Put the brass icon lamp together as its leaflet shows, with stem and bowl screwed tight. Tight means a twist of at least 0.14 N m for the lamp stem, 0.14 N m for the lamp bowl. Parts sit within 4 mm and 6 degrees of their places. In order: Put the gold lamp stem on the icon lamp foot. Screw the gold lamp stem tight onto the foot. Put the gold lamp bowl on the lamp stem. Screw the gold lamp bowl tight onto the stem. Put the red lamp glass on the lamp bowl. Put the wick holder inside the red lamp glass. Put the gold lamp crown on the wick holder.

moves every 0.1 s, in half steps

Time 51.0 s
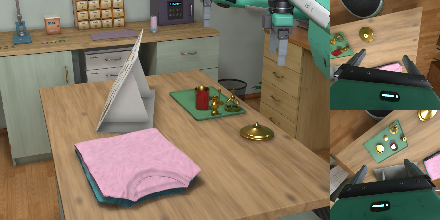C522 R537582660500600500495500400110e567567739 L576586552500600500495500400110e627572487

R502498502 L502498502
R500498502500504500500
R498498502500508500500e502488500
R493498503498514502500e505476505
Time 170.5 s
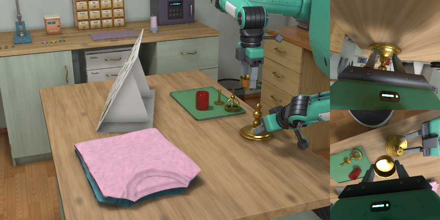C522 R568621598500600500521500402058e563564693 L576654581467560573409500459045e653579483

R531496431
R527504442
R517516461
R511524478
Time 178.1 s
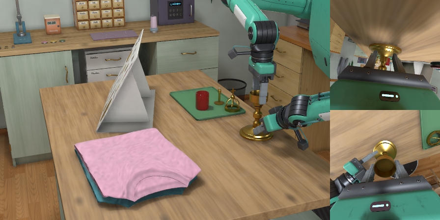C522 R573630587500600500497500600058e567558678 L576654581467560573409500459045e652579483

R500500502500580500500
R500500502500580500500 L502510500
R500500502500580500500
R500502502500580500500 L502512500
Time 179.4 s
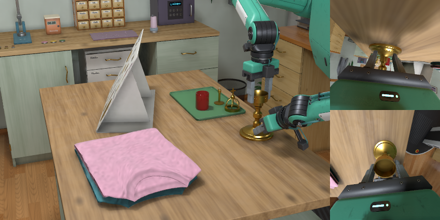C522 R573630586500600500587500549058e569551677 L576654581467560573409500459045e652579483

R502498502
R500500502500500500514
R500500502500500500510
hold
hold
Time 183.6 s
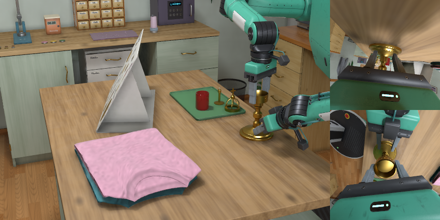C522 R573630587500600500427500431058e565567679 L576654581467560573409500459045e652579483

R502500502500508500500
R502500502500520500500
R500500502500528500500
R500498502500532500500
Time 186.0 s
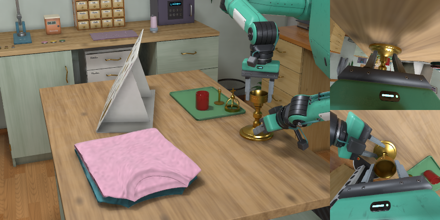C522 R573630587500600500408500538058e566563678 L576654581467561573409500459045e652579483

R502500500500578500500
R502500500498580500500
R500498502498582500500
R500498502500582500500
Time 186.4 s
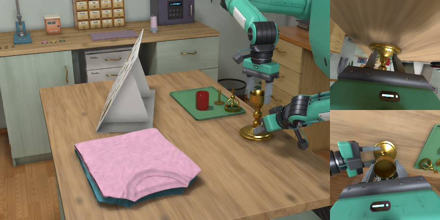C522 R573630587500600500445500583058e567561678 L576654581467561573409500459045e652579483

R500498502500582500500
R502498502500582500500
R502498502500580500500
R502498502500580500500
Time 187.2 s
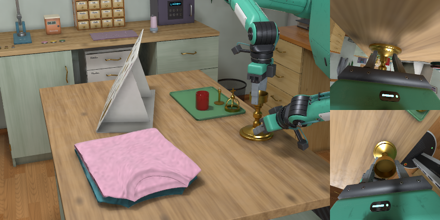C522 R573630587500600500558500581058e568555677 L576654581467560573409500459045e652579483

R502498500498576500500
R502498500500548500500
hold
hold
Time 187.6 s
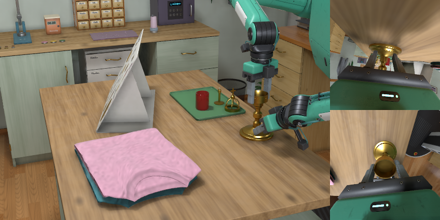C522 R573631587500600500583500555058e569553677 L576654581467561573409500459045e652579483

hold
R502498502500500500515
hold
hold
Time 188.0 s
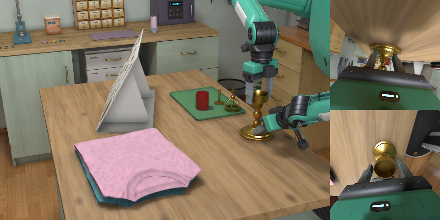C522 R573630587500600500584500555073e569553677 L576654581467561573409500459045e652579483

hold
R500500500
hold
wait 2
R502498502500474500500
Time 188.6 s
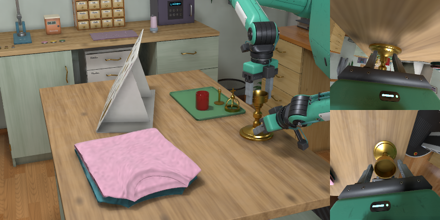C522 R573630587500600500582500557073e569553677 L576654581467561573409500459045e652579483

R502498502500426500500
R502500502500392500500
R502500500500378500500
R500498500500378500500
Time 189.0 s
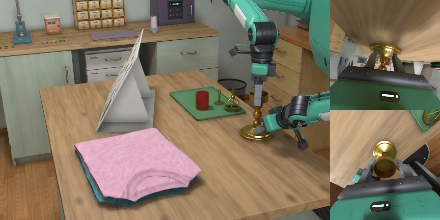C522 R573630587500600500518500598073e568557678 L576654581467561573409500459045e652579483

R500498502500378500500
R502500502500380502500
R502500500500378500500
R500498500500378500500
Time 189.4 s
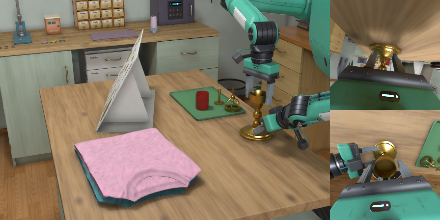C522 R573631587500600501435499576073e567561678 L576654581467561573409500459045e652579483

R500500502500380500500
R502498502500378500500
R502498502500378500500
R502500500500378500500
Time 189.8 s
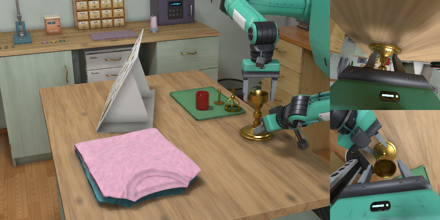C522 R573630587500600500400500496073e566565679 L576654581467561573409500459045e652579483

R502500500500380500500
R502498500500406500500
R502498502500454500500
hold
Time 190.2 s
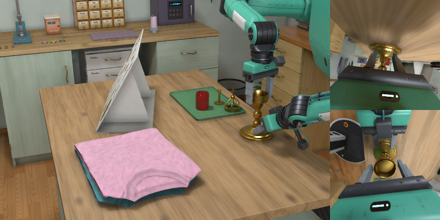C522 R573630587499600500417499445073e565567679 L576654581467561573409500459045e652579483

hold
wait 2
R500500500500500500494
hold
R502500500500500500494
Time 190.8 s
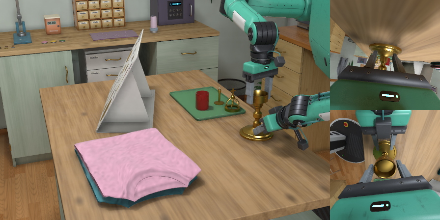C522 R573631587500600500416500445067e566567679 L576654581467561573409500459045e652579483

R502498502
R502498502500500500494
hold
R502498502500500500494
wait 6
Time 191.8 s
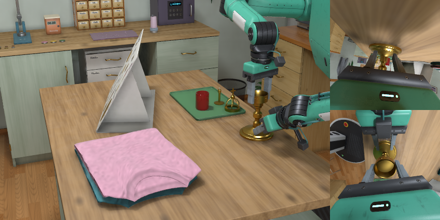C522 R573631587500600500416500445058e565567679 L576654581467560573409500459045e652579483

hold
R502498500500518500500
R502498500500550500500
R502498500500572500500
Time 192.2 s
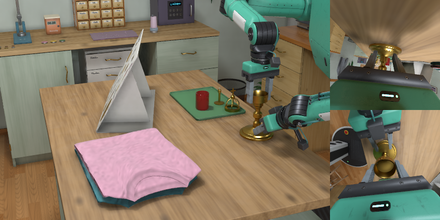C522 R573631587500600500406500466058e566567679 L576654581467561573409500459045e652579483

R502498500500578500500
R502498502498580500500
R502498502498582500500
R502498502500582500500
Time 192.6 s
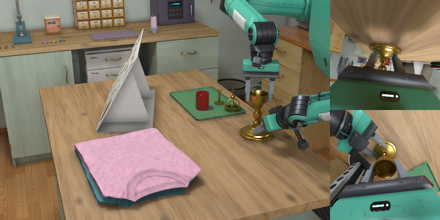C522 R573631587500600500403500525058e566565679 L576654581467561573409500459045e652579483

R502498500500580500500
R500498500500580500500
R502498502500580500500
R502498502500580500500
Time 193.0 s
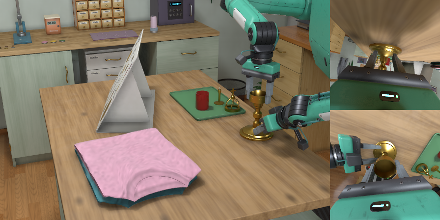C522 R573631587500600500434500575058e566563679 L576654581467561573409500459045e652579483

R500498500500582500500
R500498500500582500500
R502498502500580500500
R502498502500580502500
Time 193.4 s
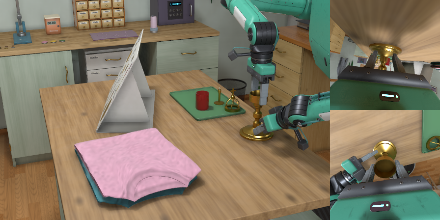C522 R573631587500600500488500599058e567560678 L576654581467561573409500459045e652579483

R502498502500580500500
R502498500500580500500
R502498502500582500500
R502498502500580500500
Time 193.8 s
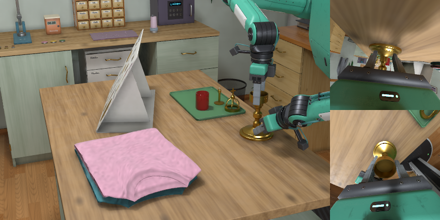C522 R573631587500600500546500589058e568557678 L576654581467561573409500459045e652579483

R502498500500580500500
R502498500500580500500
R502498502500564500500
R502498500500530500500
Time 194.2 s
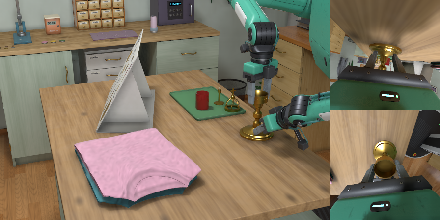C522 R573631587500600500583500556058e569554677 L576654581467561573409500459045e652579483

hold
hold
R502498502500500500515
hold
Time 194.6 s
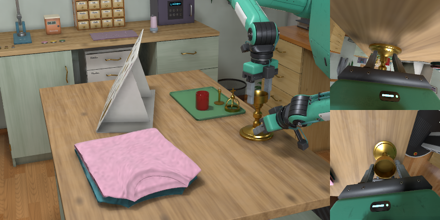C522 R573631587500600500584500555072e569553677 L576654581467561573409500459045e652579483

hold
hold
R500500500
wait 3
R502498502500474500500
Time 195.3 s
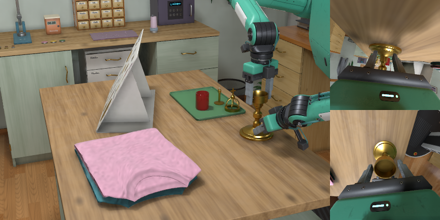C522 R573631586500600501582500557073e569554677 L576654581467561573409500459045e652579483

R502498502500426500500
R500500502500392500500
R500500502500380500500
R502498500500378500500
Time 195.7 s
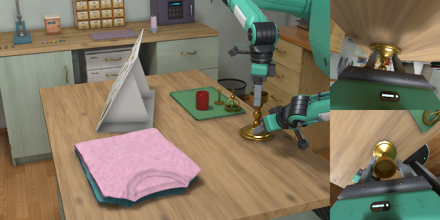C522 R573631587500600501530499595073e568558678 L576654581467561573409500459045e652579483

R502498500500378500500
R502500502500378500500
R502500502500380500500
R502500502500380502500
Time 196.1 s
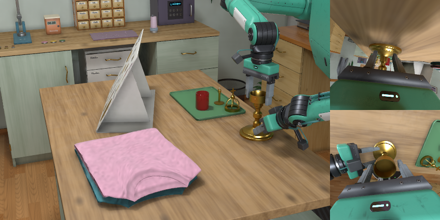C522 R573631587499600501435499576073e566562678 L576654581467561573409500459045e652579483

R500498500500378500500
R500498500500378500500
R502500500500378500500
R502500502500378500500
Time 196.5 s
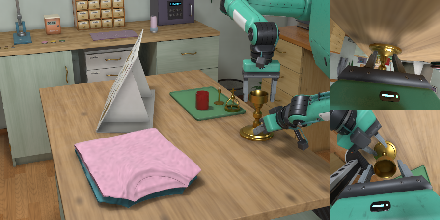C522 R573631587499600500400499507073e566565679 L576654581467561573409500459045e652579483

R502498500500378500500
R502498500500406500500
R500498502500454500500
R500500502
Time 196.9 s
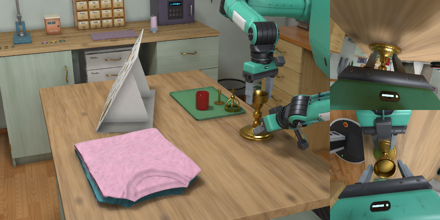C522 R573631587499600499417499445073e565567679 L576654581467561573409500459045e652579483

hold
hold
hold
R502498500500500500494
hold
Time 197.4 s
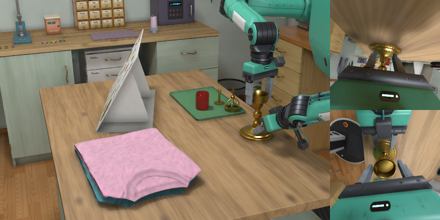C522 R573631587499600500417499445067e565567679 L576654581467561573409500459045e652579483

R502498502500500500494
hold
R500498502500500500494
hold
